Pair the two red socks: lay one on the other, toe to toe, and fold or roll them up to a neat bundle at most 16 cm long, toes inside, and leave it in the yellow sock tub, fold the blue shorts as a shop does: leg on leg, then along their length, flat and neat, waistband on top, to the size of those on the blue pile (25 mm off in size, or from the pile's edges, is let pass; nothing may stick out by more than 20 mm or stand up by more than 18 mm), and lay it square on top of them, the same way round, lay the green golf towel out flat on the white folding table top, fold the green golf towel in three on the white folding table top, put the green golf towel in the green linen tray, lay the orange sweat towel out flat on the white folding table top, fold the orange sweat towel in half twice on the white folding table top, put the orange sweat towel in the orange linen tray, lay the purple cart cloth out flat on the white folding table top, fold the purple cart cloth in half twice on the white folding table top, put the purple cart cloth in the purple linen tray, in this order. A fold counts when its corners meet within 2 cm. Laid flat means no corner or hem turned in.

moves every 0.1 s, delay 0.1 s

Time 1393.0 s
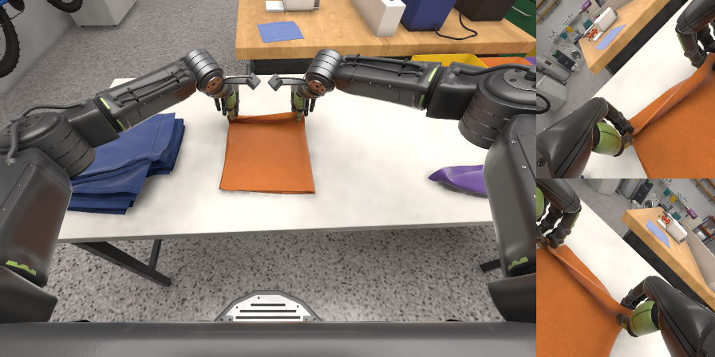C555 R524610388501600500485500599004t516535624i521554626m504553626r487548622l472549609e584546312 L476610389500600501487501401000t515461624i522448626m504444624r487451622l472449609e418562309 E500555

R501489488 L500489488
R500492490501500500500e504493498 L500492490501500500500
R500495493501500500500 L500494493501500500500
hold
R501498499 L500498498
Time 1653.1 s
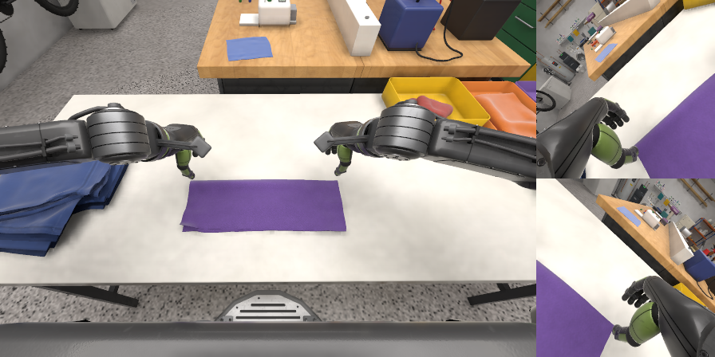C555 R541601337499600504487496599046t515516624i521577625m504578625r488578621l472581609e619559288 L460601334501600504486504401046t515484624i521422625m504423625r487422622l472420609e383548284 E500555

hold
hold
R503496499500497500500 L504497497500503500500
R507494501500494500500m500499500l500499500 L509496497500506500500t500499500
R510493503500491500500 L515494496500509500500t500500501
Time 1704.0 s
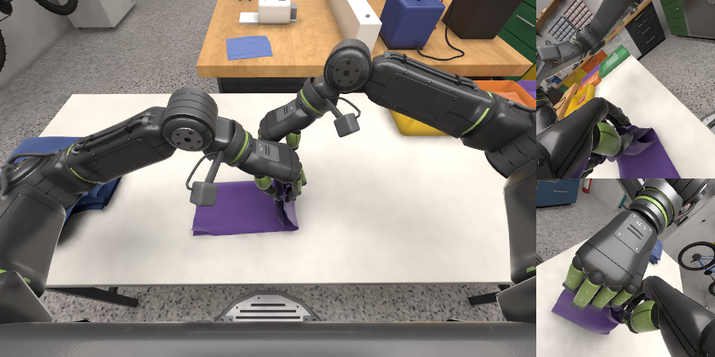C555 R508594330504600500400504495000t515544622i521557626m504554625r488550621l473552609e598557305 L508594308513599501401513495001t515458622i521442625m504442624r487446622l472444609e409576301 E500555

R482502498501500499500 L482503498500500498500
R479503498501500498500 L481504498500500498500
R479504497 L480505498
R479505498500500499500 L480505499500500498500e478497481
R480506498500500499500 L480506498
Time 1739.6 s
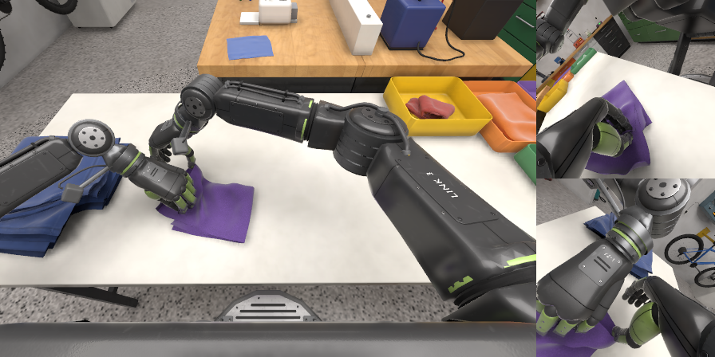C555 R445610341497600501401497512050t515514624i521579625m504579625r488580621l473582610e542563314 L449620315506600498403506524000t515458622i520445624m504442624r488446622l473445609e379573266 E500555

L500493499501499500500
L500491498
L499490498500499501500
L499489498500499501500
L500490499
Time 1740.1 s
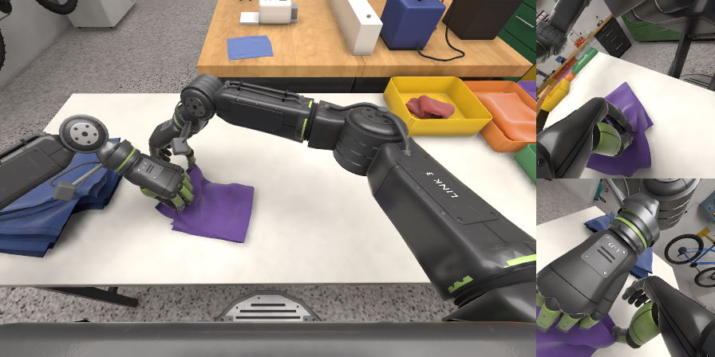C555 R445610341497600501401497512050t515514624i521579625m504579625r488580621l473582610e542563314 L448616314505600499403505523000t515458622i520444625m504442624r488446622l473445609e378571266 E500555

L500492499501499500500
L500494499
L500495499
L501497499
hold
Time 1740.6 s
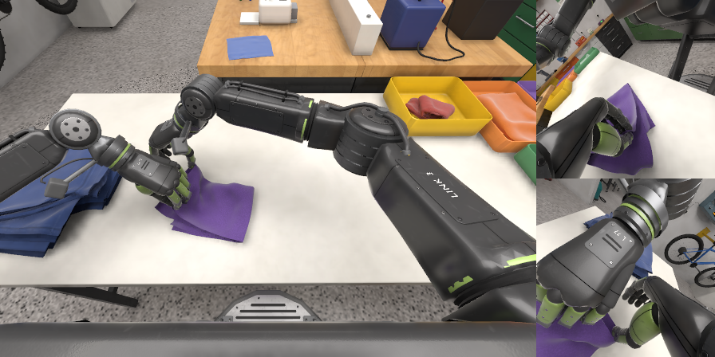C555 R445610341497600501401497512050t515514624i521579625m504579625r488580621l473582610e542563314 L448613314505600500403505522000t515458622i520444625m504442624r488446622l473445609e377570265 E500555

hold
L500497499
L498494499
L496492498499499500500
L495492498
L494495499
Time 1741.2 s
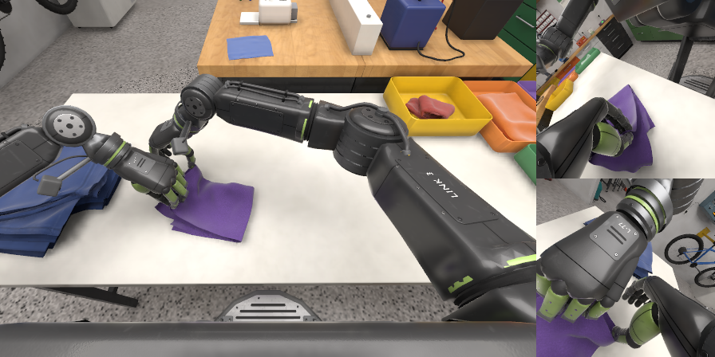C555 R445610341497600501401497512050t515514624i521579625m504579625r488580621l473582610e542563314 L446611314505600499402505521000t515458622i520444625m504442624r488446622l473445609e377569264 E500555

L494498499
L494502499
L495505500500501500500
L496508500
L496510499500501501500
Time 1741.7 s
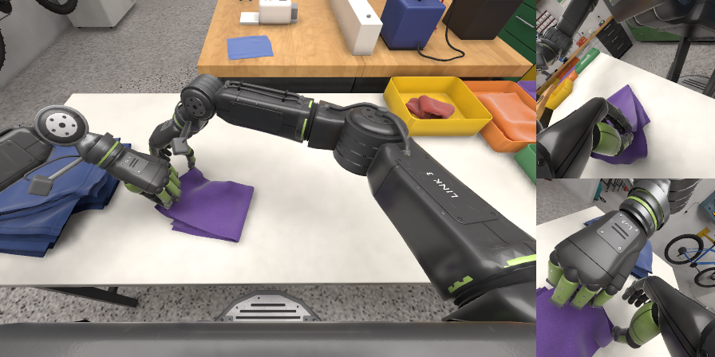C555 R445610341497600501401497512050t515514624i521579625m504579625r488580621l473582610e542563314 L443612314505600498403506522000t515458622i520444625m504442624r488446622l473445609e376568263 E500555

L496510499500501501500
L497508500500502500500
L498507500
L499506500
L500504500
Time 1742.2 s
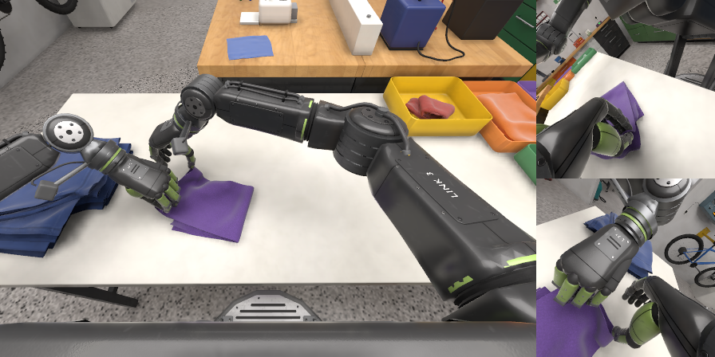C555 R445610341497600501401497512050t515514624i521579625m504579625r488580621l473582610e542563314 L441618314505600498403505524000t515458622i520444625m504443624r488446622l473445609e376569262 E500555

L501502499
L501501499
hold
hold
hold
R501500499500502500500t500501500
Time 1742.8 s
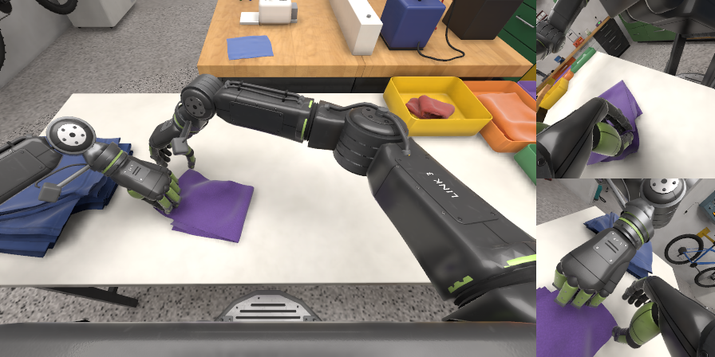C555 R446610341497600501401497512050t515514624i521579625m504579625r488580621l473582610e543563314 L441619314505600498403505524000t515458622i520444625m504443624r488446622l473445609e376570262 E500555

R501502499499504500500t500502500i500499500r500499500l500499500
R502504498499505500500t500501500m500499500
R502505497500506499500t500501500r500498500 L501498499500501500500
R502506497500506499500t500505500i500498500m500498500r500499500
R501507498499507499500t500500501i499500500m501500500r500499500l500499500
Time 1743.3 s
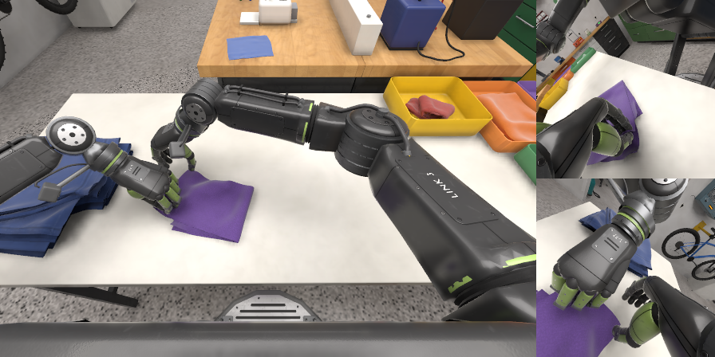C555 R446612340498600500402498520048t515515624i521579625m504579625r488579621l473581610e543563314 L441619314505600498403505524000t515458622i520444625m504443624r488446622l473445609e376570262 E500555

R501508498499507499500t500504500i500498500m500499500e497498500
R500507498500506499500t500501500i500499500r500499500
R501507499500506498500t500500499
R501508499500506498500t500501500r500499500l500499500
R501507499500505499500t500499500m500499500
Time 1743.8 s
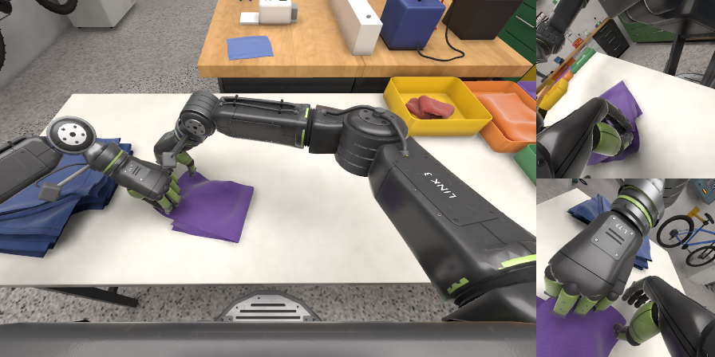C555 R446616340500600499405501531044t515518624i521577625m504577625r488578621l473580610e542563314 L441619314505600498403505525000t515458622i520444625m504443624r488446622l473445609e376570263 E500555

R501505499500504499500
R501504499500503499500
R501502499500502500500
hold
hold
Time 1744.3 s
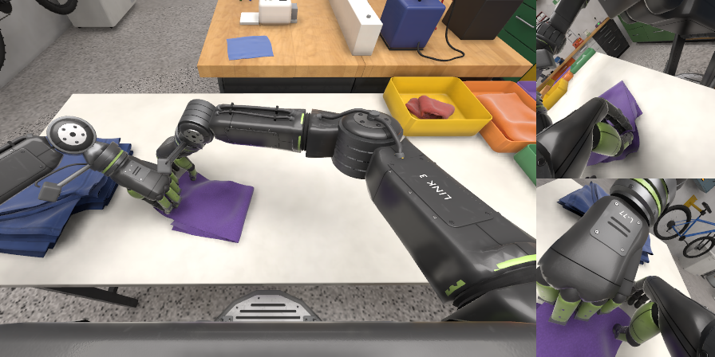C555 R446620340502600499408502538044t515518624i521577625m504576625r488577622l473579610e542564314 L441619314505600498403505525000t515458622i520444625m504443624r488446622l473445609e376570263 E500555

R501499499
R501500499
R501501499
R501501499
R501501499
hold
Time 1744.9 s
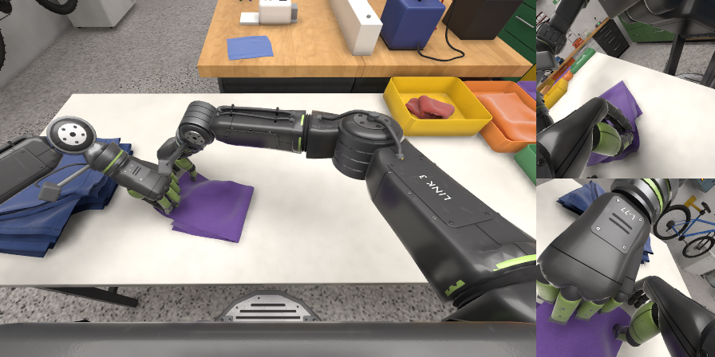C555 R446621340502600499408502538044t515518624i521577625m504576625r488577622l473579610e542565314 L441619314505600498403505525000t515458622i520444625m504443624r488446622l473445609e376570263 E500555

R501500499
Rt500499500
R501500499
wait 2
R502500499t500501500i500499500r500494500l500494500
R503500498t500507500i500496500m500498500
R504500498t500504500i500495500m500495500l500497500
R505500498t500503500i500495500r500498500l500498500
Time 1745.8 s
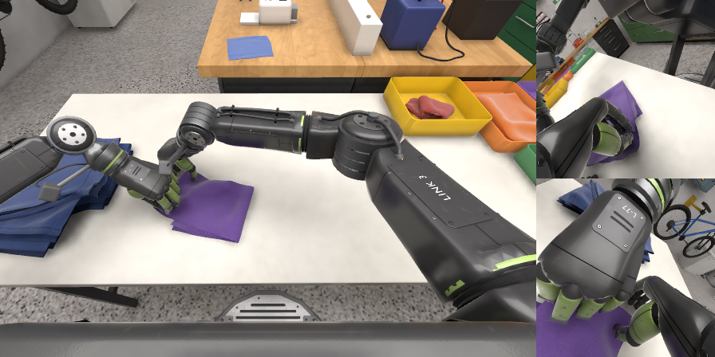C555 R446621340502600499408502538042t515519624i521576625m504576625r488573622l472575610e542565314 L441619315505600498403505525000t515458622i520444625m504443624r488446622l473445609e376570263 E500555

R504500498t500503500i500495500m500495500r500496500l500496500
R504500498t500503500i500495500m500495500l500496500
R504500498i500495500m500495500r500495500l500496500
R505500498t500502501i500495500m500495500r500496500l500495500
R505500498t500508501i500495500m500495500r500495500l500495500
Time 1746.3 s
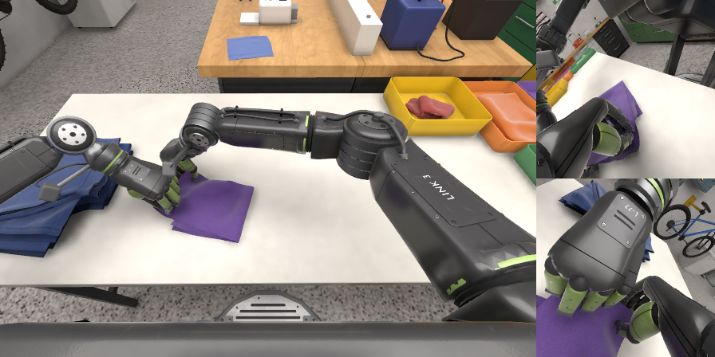C555 R448621339502600499408502538028t515525624i521568625m504568625r488568621l472570610e544565314 L441619315505600498403505525000t515458622i520444625m504443624r488446622l473445609e376570263 E500555

R504500498t500502501i500495500m500495500r500495500l500494499
R504501498t499503500i500495500m500495500r500495500l500494499
R504501498t499505500i500495500m500495500r500495500l500495500
R505501498i500494500m500495500r500495500l500495500
R505501498t500504500i500494500m500495500r500495500l500495500
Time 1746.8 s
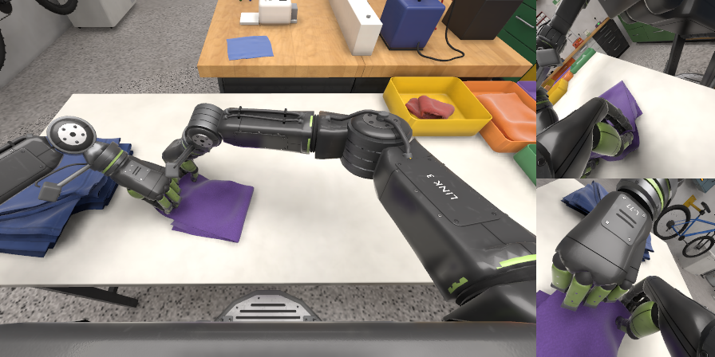C555 R450621339502600499408502538012t515533624i521560626m504560625r488559622l472561609e546565315 L441619315505600498403505525000t515458622i520444625m504443624r488446622l473445609e376570263 E500555

R504501498t500505500i500494500m500495500r500495500l500495500
Rt500505500i500493500m500495500r500495500l500495500
Ri500493499m500495500r500495500l501495500
Rt499506500i500492499m500494500r500495500l501495500
Rt499507499i500493498m500494499r500495500l501495500
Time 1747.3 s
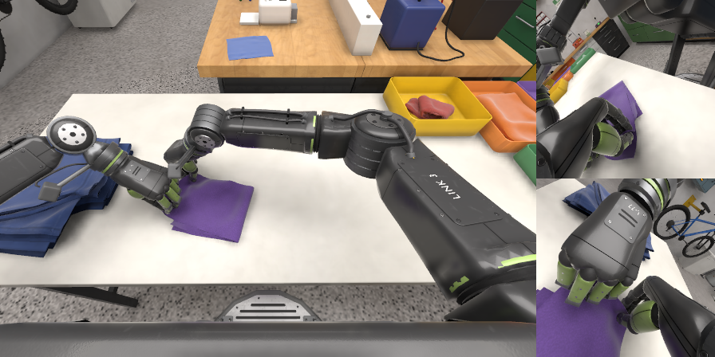C555 R450621338502600499408502538002t516537625i521553626m504554626r488553622l472554609e547565315 L441619315505600498403505525000t515458622i520444625m504443624r488446622l473445609e376570263 E500555

R502502499t500504499i500495499r500496500
Rt500511497i499493498l500498500
Rt501518494i498490496m501495497
Rt502523491i498487495m501494496
hold
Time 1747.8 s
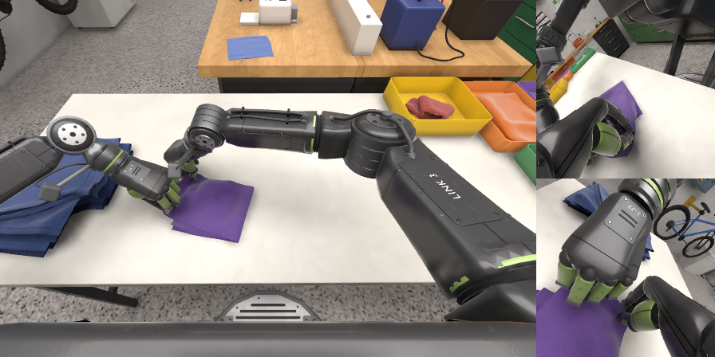C555 R451621338502600499408502538000t515538626i521552626m504551626r488547622l473549609e547565315 L441619315505600498403505525000t515458622i520444625m504443624r488446622l473445609e376570263 E500555

Rt502521492
Rm500493497
hold
hold
R501499499500499500500
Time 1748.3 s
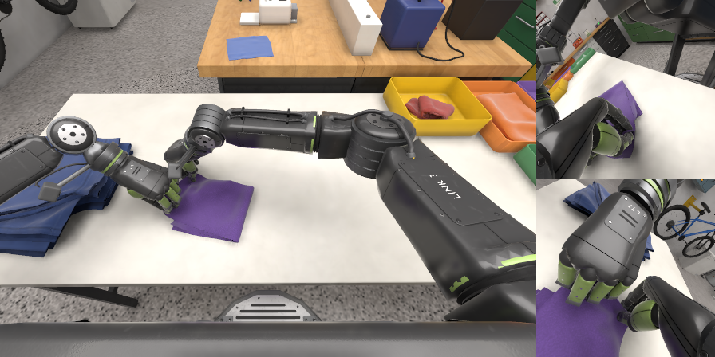C555 R451621338502600499408502538000t515539625i521552626m504551626r488547622l472549609e547565315 L441619315505600498403505525000t515458622i520444625m504443624r488446622l473445609e376570263 E500555

R501498499
R501495499500498501500
R501492498500497501500
R500490498501496501500 L501499499
R500489498501496501500
